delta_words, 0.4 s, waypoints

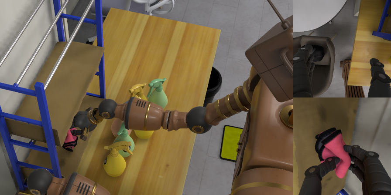R -252 1508 1085, -71 71 5, -71 -71 2, 12, tips 0 -12 143, 23 10 145, 0 17 147, -23 11 145. L -260 1417 669, 0 100 0, 25 0 97, 126, tips 0 76 145, 23 -74 147, 0 -74 147, -23 -74 147. Camera 1640, 3 76 65, 100 -4 0

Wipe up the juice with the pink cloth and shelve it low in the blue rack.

R left 2 down 2 cw 1 close 12t500516492i500493497m500487496r500494497 L down 1 away 1
